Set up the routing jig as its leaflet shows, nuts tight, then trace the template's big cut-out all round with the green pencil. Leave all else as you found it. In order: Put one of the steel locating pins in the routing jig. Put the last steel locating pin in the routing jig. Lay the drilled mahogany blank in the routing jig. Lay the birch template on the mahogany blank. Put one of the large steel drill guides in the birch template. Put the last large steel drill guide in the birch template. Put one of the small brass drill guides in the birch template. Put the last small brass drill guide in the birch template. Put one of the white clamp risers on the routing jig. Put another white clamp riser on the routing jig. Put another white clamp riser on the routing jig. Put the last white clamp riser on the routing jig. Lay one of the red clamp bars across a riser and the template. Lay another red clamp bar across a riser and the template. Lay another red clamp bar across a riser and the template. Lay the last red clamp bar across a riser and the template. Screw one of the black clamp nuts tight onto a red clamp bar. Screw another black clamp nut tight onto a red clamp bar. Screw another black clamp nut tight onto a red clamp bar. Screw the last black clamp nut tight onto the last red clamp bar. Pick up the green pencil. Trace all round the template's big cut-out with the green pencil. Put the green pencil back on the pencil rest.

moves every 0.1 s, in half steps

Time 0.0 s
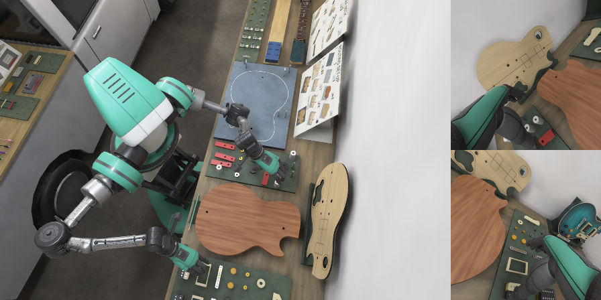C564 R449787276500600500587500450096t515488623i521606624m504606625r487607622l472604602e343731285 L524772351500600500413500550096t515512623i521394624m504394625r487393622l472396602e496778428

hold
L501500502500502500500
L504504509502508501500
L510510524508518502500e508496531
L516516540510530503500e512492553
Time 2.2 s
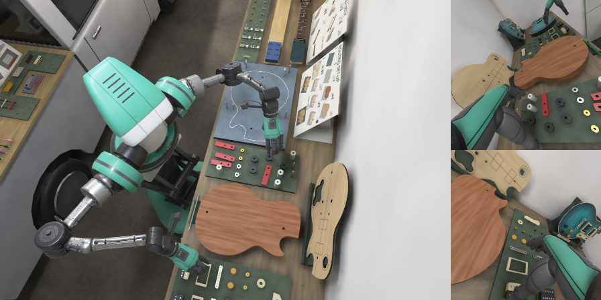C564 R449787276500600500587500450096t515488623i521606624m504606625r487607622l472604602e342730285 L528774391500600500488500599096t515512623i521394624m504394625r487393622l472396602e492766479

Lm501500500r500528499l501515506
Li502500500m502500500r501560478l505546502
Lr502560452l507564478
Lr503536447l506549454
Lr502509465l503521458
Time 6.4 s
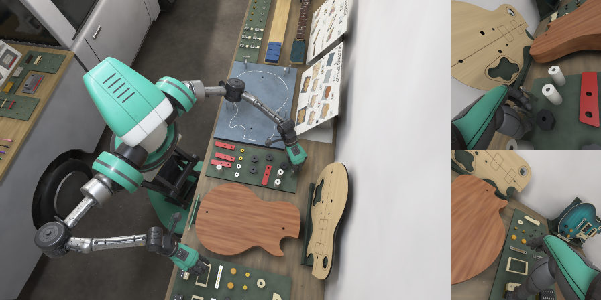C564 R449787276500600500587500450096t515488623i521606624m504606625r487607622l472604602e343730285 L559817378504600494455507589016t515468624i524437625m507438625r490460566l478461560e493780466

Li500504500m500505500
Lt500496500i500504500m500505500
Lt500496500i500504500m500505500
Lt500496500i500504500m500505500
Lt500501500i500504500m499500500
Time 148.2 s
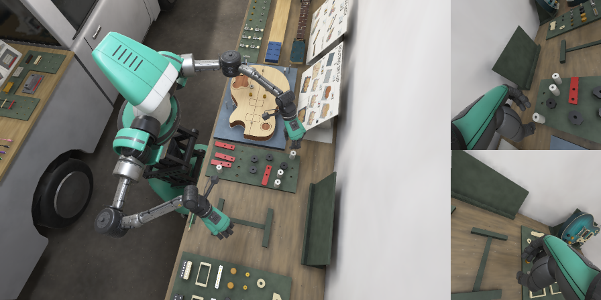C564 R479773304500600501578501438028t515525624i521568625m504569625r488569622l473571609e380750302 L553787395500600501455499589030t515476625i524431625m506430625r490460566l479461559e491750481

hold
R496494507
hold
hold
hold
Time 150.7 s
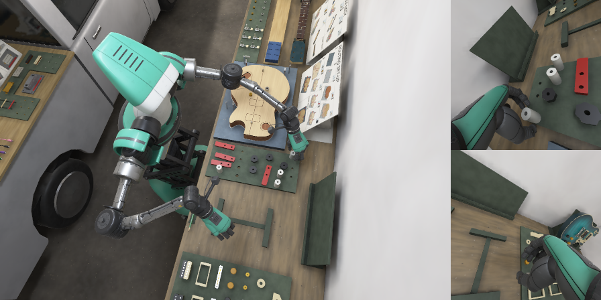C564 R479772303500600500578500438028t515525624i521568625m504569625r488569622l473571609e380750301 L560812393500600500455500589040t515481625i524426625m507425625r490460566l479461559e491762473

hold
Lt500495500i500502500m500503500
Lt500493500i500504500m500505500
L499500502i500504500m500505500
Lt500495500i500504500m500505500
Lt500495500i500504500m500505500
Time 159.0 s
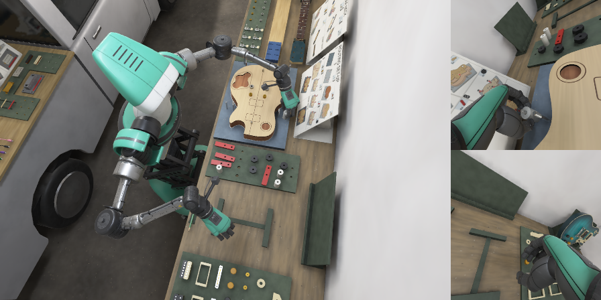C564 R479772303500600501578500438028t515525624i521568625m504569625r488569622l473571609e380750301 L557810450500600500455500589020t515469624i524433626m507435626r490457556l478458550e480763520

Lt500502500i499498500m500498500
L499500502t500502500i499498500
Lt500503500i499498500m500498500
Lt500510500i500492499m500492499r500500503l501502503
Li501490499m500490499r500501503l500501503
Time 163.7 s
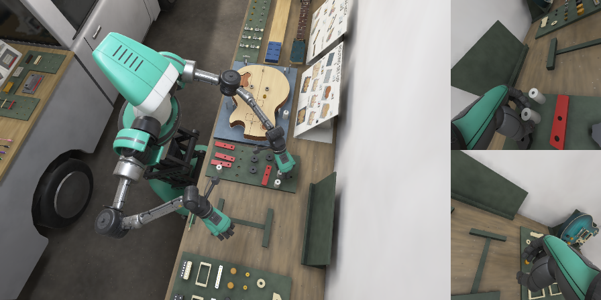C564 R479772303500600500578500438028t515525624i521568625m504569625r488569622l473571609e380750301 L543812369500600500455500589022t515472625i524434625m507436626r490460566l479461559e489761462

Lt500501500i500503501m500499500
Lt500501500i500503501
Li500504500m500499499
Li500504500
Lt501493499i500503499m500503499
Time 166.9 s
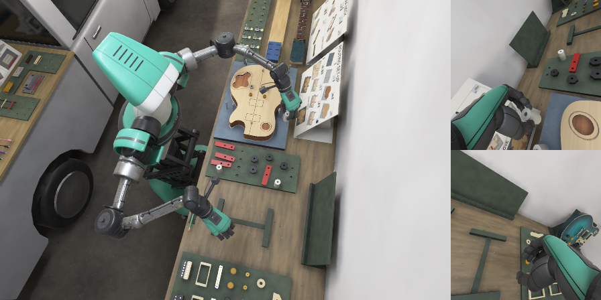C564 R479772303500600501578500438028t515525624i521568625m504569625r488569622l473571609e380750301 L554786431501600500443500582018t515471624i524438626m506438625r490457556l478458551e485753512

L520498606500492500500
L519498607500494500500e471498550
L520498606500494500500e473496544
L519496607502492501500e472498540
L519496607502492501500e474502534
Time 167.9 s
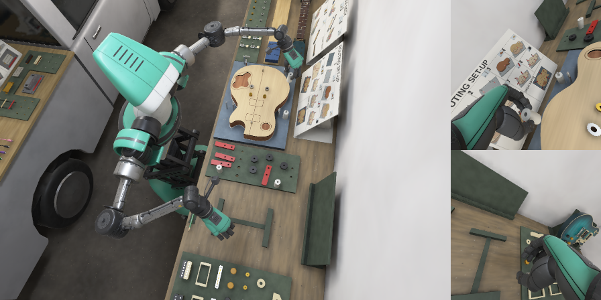C564 R479772303500600500578500438028t515525624i521568625m504569625r488569622l473571609e381751301 L565786493500600500432500574018t514471624i524438625m506438625r490457556l478458551e471753532

L519498607500494500500t502488497
L519500607500492500500
L518502605502492499500t502487497i498506498m500506497
L514512587502494499500t502488497
L511520563t502487497
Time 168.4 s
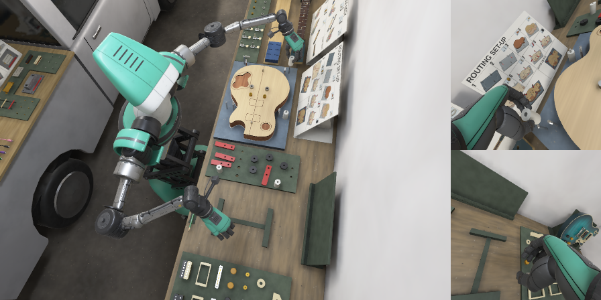C564 R479772303500600500578500438028t515525624i521568625m504569625r488569622l473571609e381751301 L569788519500600500428500569018t515471624i523438625m506438625r490457556l478458551e472753532

L507526535502498501500t501485496i499507498
L503526511t501489497i500505498m500504498
L501516498
hold
hold
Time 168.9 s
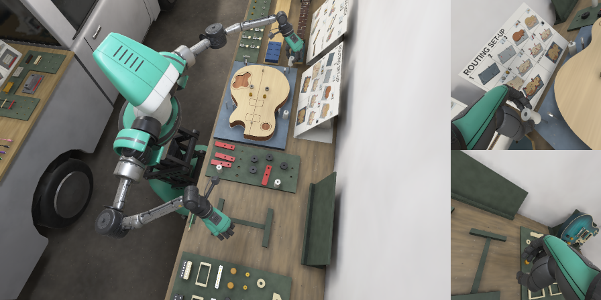C564 R479772303500600500578500438028t515525624i521568625m504569625r488569622l473571609e381751301 L570793522500600501428499569018t515471624i524438625m506438624r490457556l478458551e473755531

hold
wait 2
L500498500498500499500
hold
L501500498
hold
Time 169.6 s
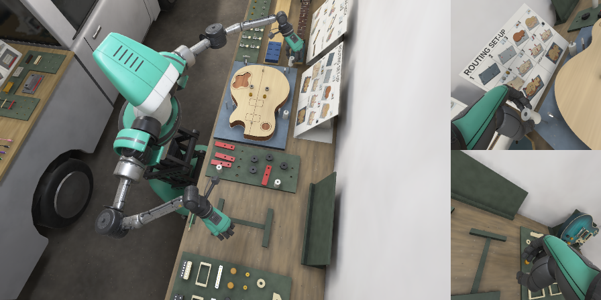C564 R479772303500600500578500438028t515525624i521568625m504569625r488569622l473571609e381751301 L570793522500600500428500569018t515471624i524438625m506438624r490457556l478458551e473755531

hold
hold
L498502501
L498508501
L499510502
L500510500
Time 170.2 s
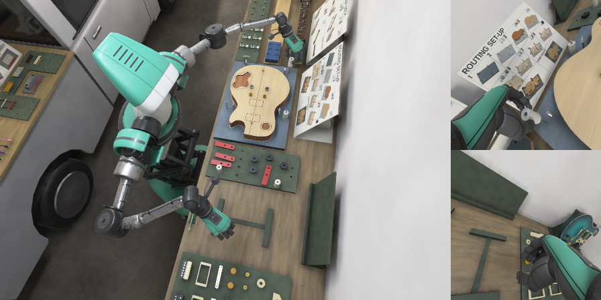C564 R479772303500600500578500438028t515525624i521568625m504569625r488569622l473571609e381751301 L570794522500600500428500569018t515471624i524438625m506438624r490457556l478458551e472755531

L500510500
L500510500
L502510501t500489498
L500510500
L500506500
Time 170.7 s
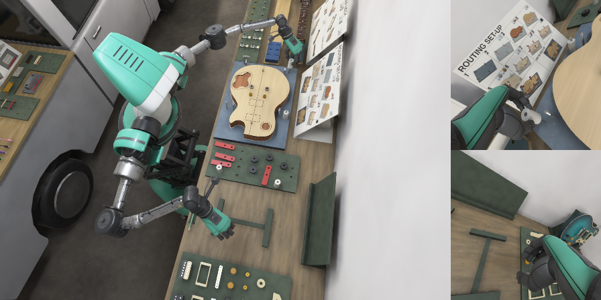C564 R479772303500600500578500438028t515525624i521568625m504569625r488569622l473571609e381751301 L570797522500600500427500569018t515471625i524438625m506438624r490457556l478458551e472756531

hold
hold
L500520500
L500540500e498508501
L500548500e498508501
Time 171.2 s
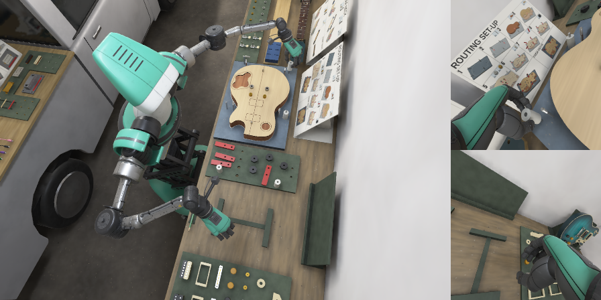C564 R479772303500600500578500438028t515525624i521568625m504569625r488569622l473571609e381750301 L570803522500600500428500569018t515471625i524438625m506438624r490457556l478458551e472758531

L499544502
L499536502
L499524502
hold
L499502502
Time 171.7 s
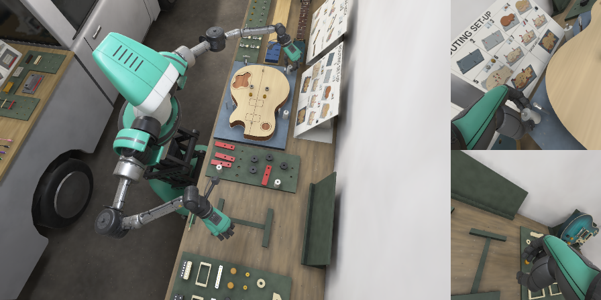C564 R479772303500600500578500438028t515525624i521568625m504569625r488569622l473571609e380750301 L570810522500600500428500569018t515471625i524438625m506438624r490457556l478458551e472760531

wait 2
Lt500495498i499503499m500503499
Lt500501500i500501500m500501500
Li500499500m500499500
Lt500501500i500498500m500498500
Lt500502500i500498500m500497500
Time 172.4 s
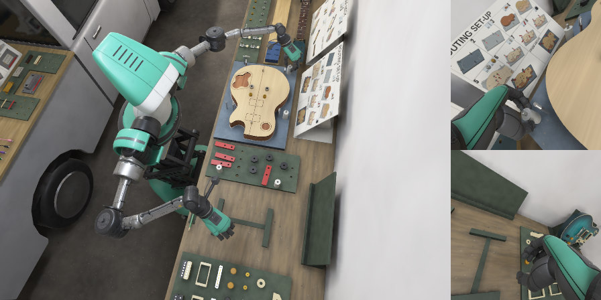C564 R479772303500600500578500438028t515525624i521568625m504569625r488569622l473571609e380750301 L570810522500600500428500569022t515473625i524436625m506436625r490457556l478458551e472760531

Lt500503500i500497500m500497500
Lt500508500i500492500m500492500r500502504l501502502
Li500491500m500492500r500501504l500501503
Li499493500r500502507l501502506
Ll500501504
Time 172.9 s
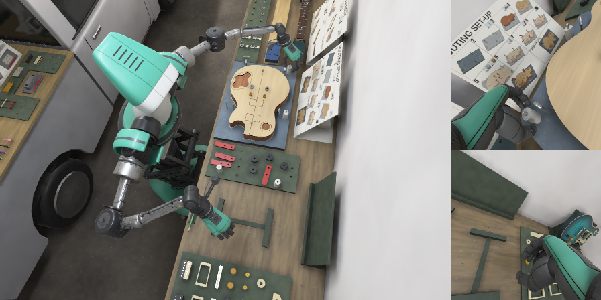C564 R479772303500600500578500438028t515525624i521568625m504569625r488569622l473571609e380750301 L570810523500600500427500569037t515480625i524427625m506428625r490458559l478459553e472760531

Lr500500504
Lm500499501r500500502l500500502
Lr500500502
hold
L499482498r500500502l500500501
L497450495
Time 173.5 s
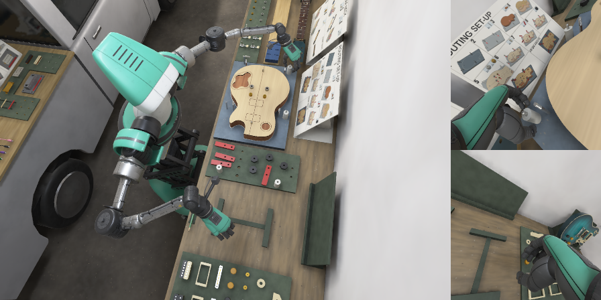C564 R479772303500600500578500438028t515525624i521568625m504569625r488569622l473571609e380750301 L570809522500600500428500569040t515481625i523426625m506425626r490459565l478460558e472759531

L485432481
L465436455r500501500l501500501
L449454431
L441478416l501501501
L438496411
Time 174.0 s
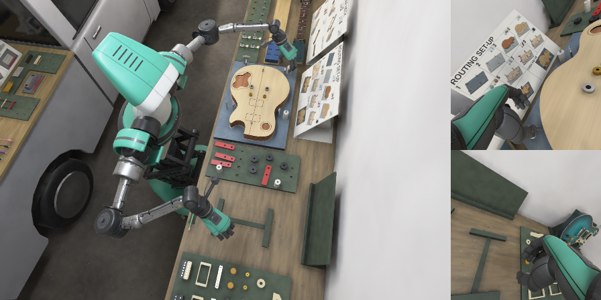C564 R479772303500600501578500438028t515525624i521568625m504569625r488569622l473571609e380750301 L560795508501600501427500569040t515481625i523426625m506425626r490460566l479461559e462756540

L441502410
L441500410
L437498409
L434498410
L436500411e492490506
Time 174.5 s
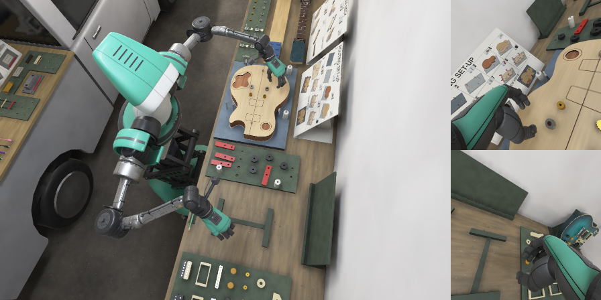C564 R479772303500600500578500438028t515525624i521568625m504569625r488569622l473571609e381750301 L543795484501600501427500569040t515481625i523426625m506425626r490460566l479461560e455755545

L441500410
L440498412
L440498412
L440496412
L440496412
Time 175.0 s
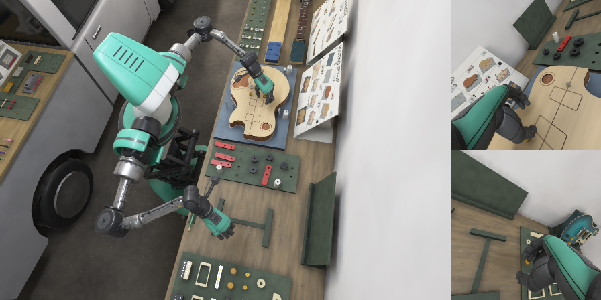C564 R479772303500600500578500438028t515525624i521568625m504569625r488569622l473571609e381750301 L526795459501600500427500569040t515481625i523426625m506425626r490460566l479461560e458754543

L439498410
L437500409
L438502411
L440502412
L439504410e556502443
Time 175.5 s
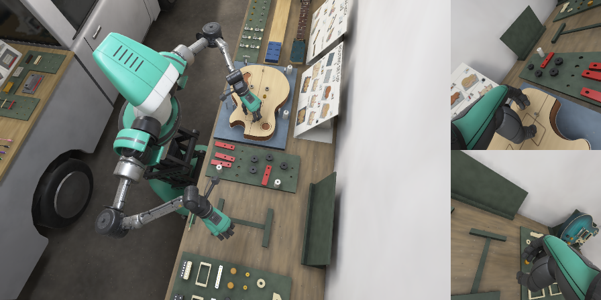C564 R479772303500600500578500438028t515525624i521568625m504569625r488569622l473571609e381750301 L510795434500600500427500569040t515481625i523426625m506425626r490460566l479461560e470757533

L439504410e557500433
L438502411e556502422
L436502413e553504417
L438502413e549504408
L438500411e545502401
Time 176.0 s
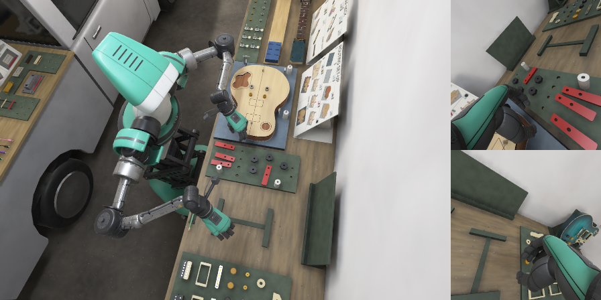C564 R479772303500600500578500438028t515525624i521568625m504569625r488569622l473571609e380750301 L493796410500600500427500569040t515481625i523426625m506425626r490460566l479461560e485757512

L439498410e538500390
L439498410e528498387
L441498410e517496384
L445506417e507500396
L453518430e500506413
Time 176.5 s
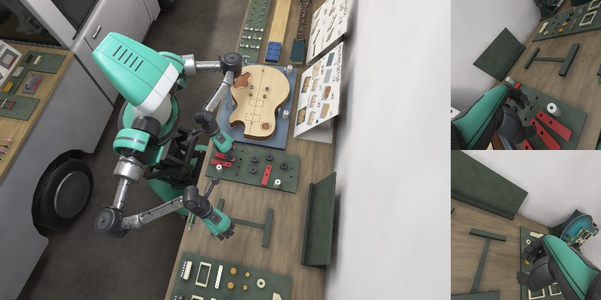C564 R479772303500600500578500438028t515525624i521568625m504569625r488569622l473571609e381750301 L477796385500600501427500569040t515481625i523426625m506425626r490460566l479461560e492757481

L466532451e496514441
L482542474e496520472
L492536491
L496520499
hold
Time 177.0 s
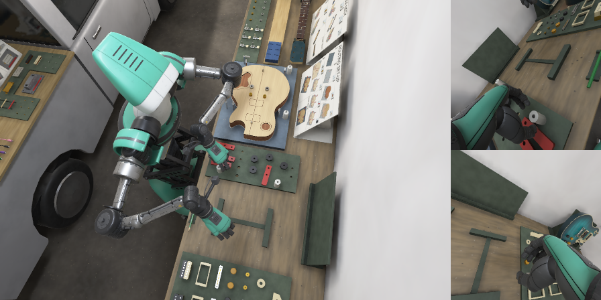C564 R479772303500600500578500438028t515525624i521568625m504569625r488569622l473571609e380750301 L472805378500600500427500569040t515481625i523426625m506425626r490460566l479461560e491760473

hold
hold
L498514499
L496530501
L496534501
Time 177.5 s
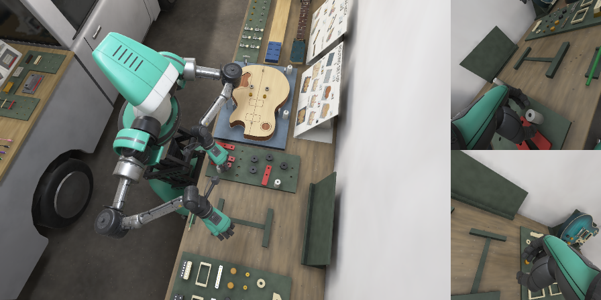C564 R479772303500600500578500438028t515525624i521568625m504569625r488569622l473571609e380750301 L471809378500600500428500569040t515481625i523426625m506426626r490460566l479461560e491762473

L498530501
L500518500
hold
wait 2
L498498499t500494500i500505500m500506500
L496498499
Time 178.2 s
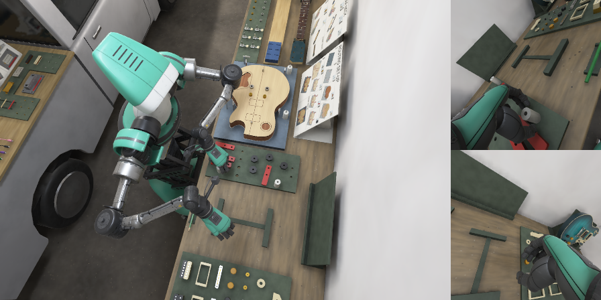C564 R479772303500600500578500438028t515525624i521568625m504569625r488569622l473571609e380750301 L471812378500600500428500569036t515479625i523428625m506428626r490460566l479461560e490764473

Lt500494500i500505500m500506500
Lt500494500i500505500m500506500
Lt500495500i500505500m500506500
Lt500495500i500505500m500506500
Lt500497500i500505500
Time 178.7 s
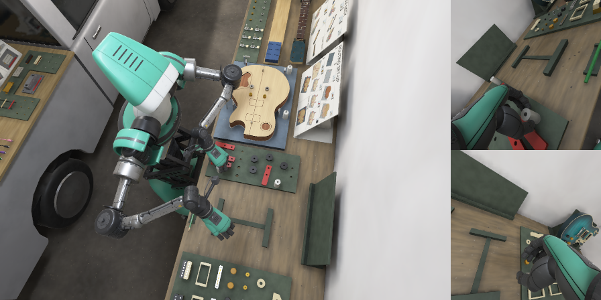C564 R479772303500600500578500438028t515525624i521568625m504569625r488569622l473571609e380750301 L471812378500600500428500569022t515472625i523435625m506435626r490460566l479461560e490764472

Lt500500499i500505500m500501499
Lt500497499i500501500m500503499
Lt500491498i500502499m500505498l500500499
Lt501485497i499503499m500507498r500500497l500500498
Ll501500497
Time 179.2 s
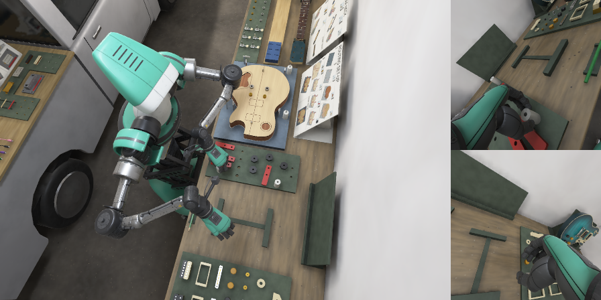C564 R479772303500600500578500438028t515525624i521568625m504569625r488569622l473571609e380750301 L471812378500600500428500569019t515471625i524437626m507436626r490460565l479461558e490764473

Lt501488497i499504499r500500497
Li499505498r500500497l501499497
L500498500m499508497r500500497
L500484500
L499464502t500489497r500500497l500500498
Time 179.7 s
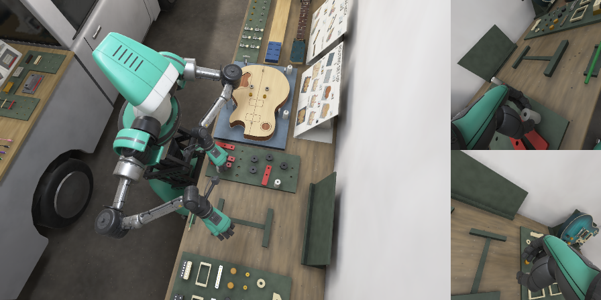C564 R479772303500600500578500438028t515525624i521568625m504569625r488569622l473571609e380750301 L471811378500600500427500569019t516471625i523437625m506436626r491460561l479460555e490764472

L499436502e505466497
L503414503e505454497
L514406517i500504499m500507497r499499498l500499498e504456514
L531416538502498501500
L547448561
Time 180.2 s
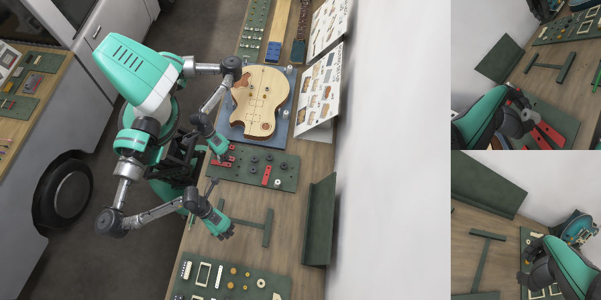C564 R479772302500600501578500438028t515525624i521568625m504569625r488569622l473571609e381750301 L474790382500600500427500568019t516471625i524437625m506437626r490460558l479460552e492754476

L561478578500496500500t500486496i499505499m500508497r500499499l500499499
L567494584500494500500t500485496i499506499
L567498586r500498499e482504605
L564498587500496500500i499506498e474502605
L564498587500496500500t500487496i499505498e467504601
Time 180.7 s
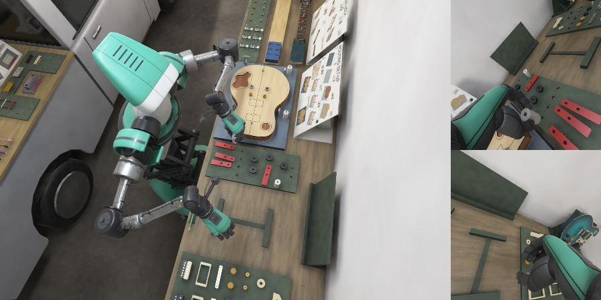C564 R479772303500600501578500438028t515525624i521568625m504569625r488569622l473571609e380750301 L493787407500600500424500565019t515471625i524438625m506437626r490458556l478459551e488755504

L565500585502496501500t500486496r500499499e462504587
L567500586502494501500t500489497i499503499m500507497e457502583
L564502587t500487496i499504499m500508497e452502580
L559504592500496500500t500486496i499505499e447502576
L551500596500494500500t500484495i499506498m499509496e442498573
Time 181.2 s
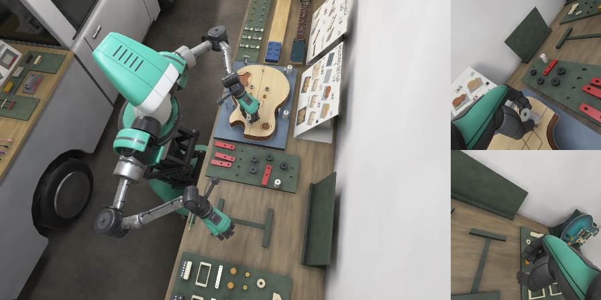C564 R479772303500600501578500438028t515525624i521568625m504569625r488569622l473571609e380750301 L510787432500600500421500562019t515471625i523437625m507436626r490457556l478459551e475756527

L547498599500494500500e437494567
L540498601500494500500
L532500605t500486496i499505499m500508497
L525498607502496501500t501485496m500509497
L519496607502494501500t500489497i500504499m500507497
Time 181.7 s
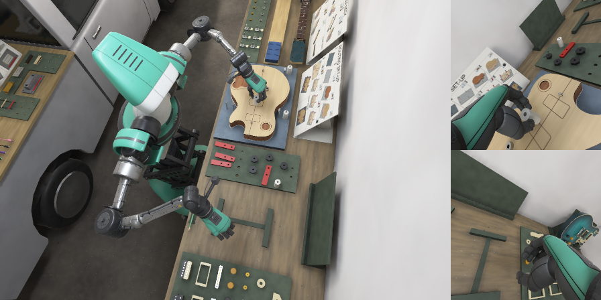C564 R479772303500600501578500438028t515525624i521568625m504569625r488569622l473571609e380750301 L519787460500600500419499558019t515470624i523437625m506436626r490457556l478459551e456754544

L510498609500494500500
L504498609500496500500
L498498610500496500500
L493498610500494500500
L487496611e420492517
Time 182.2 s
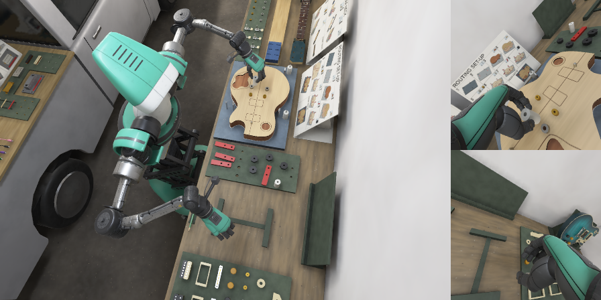C564 R479772303500600501578500438028t515525624i521568625m504569625r488569622l473571609e380750301 L519787488500600500416500554019t515471624i524437625m506436626r490457556l478459551e433749553

L480498607502496501500e422494511
L479498602500496500500
L477500602500496500500
L477498602500494500500
L476498604
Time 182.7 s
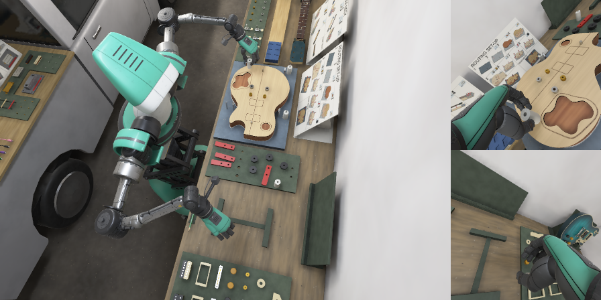C564 R479772303500600501578500438028t515525624i521568625m504569625r488569622l473571609e380750301 L513786519501600500414501551019t515471624i524438625m506436626r490457556l478459551e413746554

L477500608501496502500
L477502608501496502500e466508496
L480510590502496501500
L485518568
L491526537500498500500
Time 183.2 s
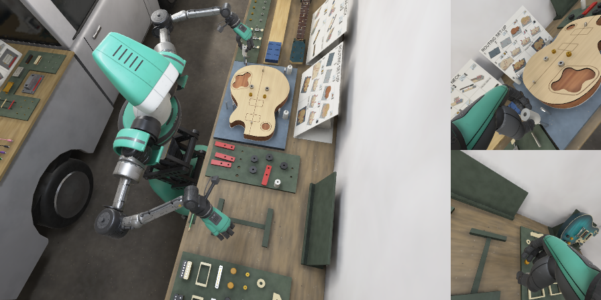C564 R479772303500600500578500438028t515525624i521568625m504569625r488569622l473571609e380750301 L507789543500600500412500548019t515471624i524438625m506436626r490457556l478459551e405747553

L499528512
L500516500
L500504500
hold
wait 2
L500504500
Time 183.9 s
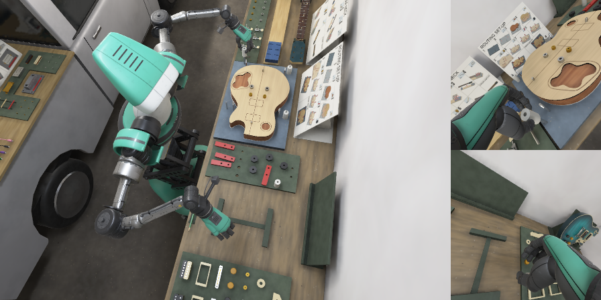C564 R479772303500600500578500438028t515525624i521568625m504569625r488569622l473571609e380750301 L507792544500600500412500548019t515471624i524438625m506436626r490457556l478459551e404748553

L500508500
L500510500
L500510500
L500510500
L499510502
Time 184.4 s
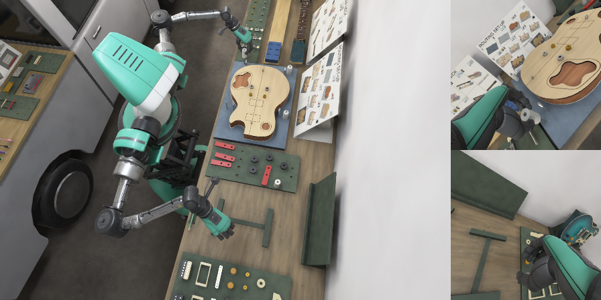C564 R479772303500600500578500438028t515525624i521568625m504569625r488569622l473571609e380750301 L507795544500600500412500548019t515471624i524438625m506436626r490457556l478459551e404748553

L499510502
L499510502
L500508500
hold
hold
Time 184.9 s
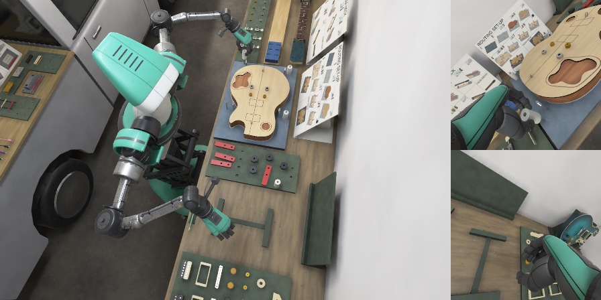C564 R479772303500600500578500438028t515525624i521568625m504569625r488569622l473571609e380750301 L507797544500600500412500548019t515471624i524438625m506436626r490457556l478459551e404748553

hold
L500518500
L500540500
L502548501
L501544502
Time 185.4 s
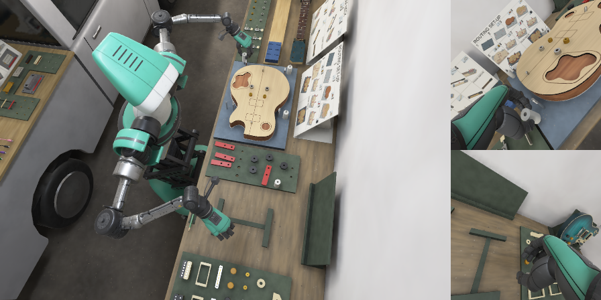C564 R479772303500600501578500438028t515525624i521568625m504569625r488569622l473571609e380750301 L507804544500600500412500548019t516471625i524437625m506437626r490457556l478459551e405748553

L501534502t500488497i498505499m500507498
L499524502t499486496i498506498
L499512502t499485496m500508498
Lt499484496i499507498m500508497
L501500502
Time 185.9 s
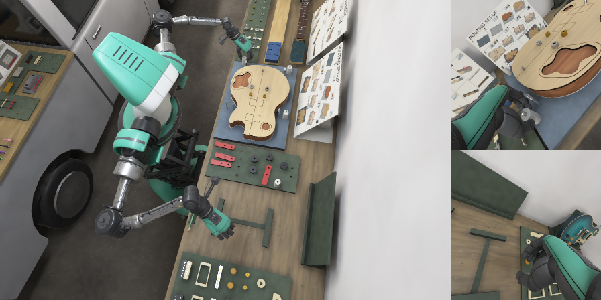C564 R479772303500600501578500438028t515525624i521568625m504569625r488569622l473571609e380750301 L507810544500600500412500548018t516471625i523437625m506437626r490457556l478459551e405748553

hold
Lt499488497i499505499m500506498
Lt500496499i500502499m500502499
Lt500501500i500499500m500499500
Lt500501500i500499500m500499500
Lt499502500i499498500m500498500
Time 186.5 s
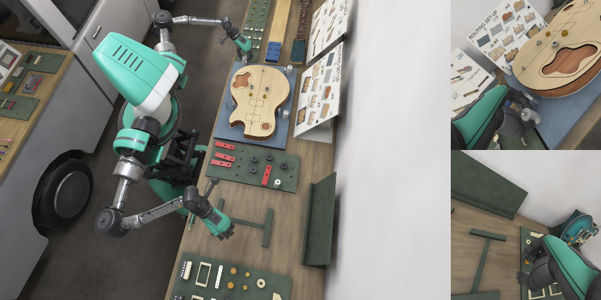C564 R479772303500600500578500438028t515525624i521568625m504569625r488569622l473571609e380750301 L507810544500600500412500548021t517472625i524436625m506436626r490457556l478459551e405748553

Lt499502500i500498500m500497500
Lt499505500i500494500m500493500r500501501l500501501
Lt499508500i500490500m500490500r500503503l500501504
Lt499507499i500493500m500493499r500502506l500501503
Li500496500l501501506
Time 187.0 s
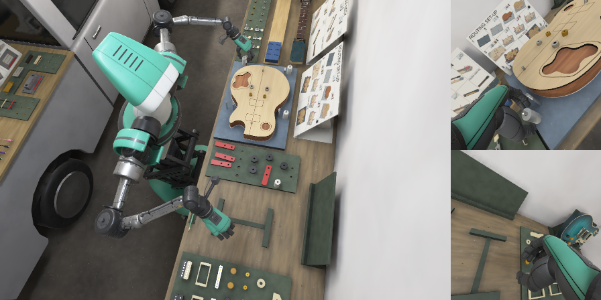C564 R479772303500600500578500438028t515525624i521568625m504569625r488569622l473571609e380750301 L508810544500600500412500548038t515479625i524427625m506426626r490460559l478460554e405748553

Lr500500503
Lr500500502
Lr500500502l500500502
Lr500500502
L500494500r500500502
L501466496r500500502
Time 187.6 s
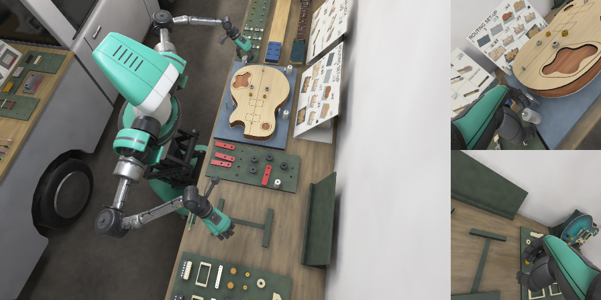C564 R479772303500600500578500438028t515525624i521568625m504569625r488569622l473571609e380750301 L508809544500600500412500548040t515481624i524426625m506426625r490460564l478460559e405748553

L501438488r500500502
L508434459500502500500l500501501e502500501
L515444425500506500500
L519468406499506502500
L517492397499506502500
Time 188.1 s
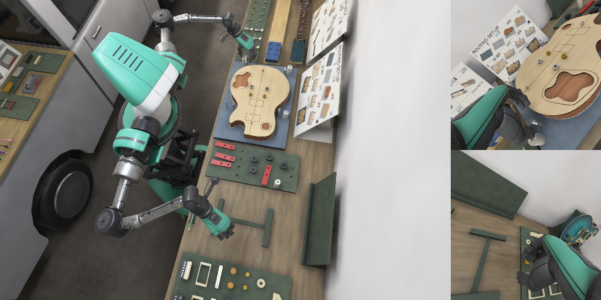C564 R479772303500600500578500438028t515525624i521568625m504569625r488569622l473571609e380750301 L510795530500600501414500550040t515481624i524426625m506426625r490460566l478461560e408747553

L516500392500506500500
L517500390500506500500
L519500391498506499500
L519500391498506499500
L517500390498506499500
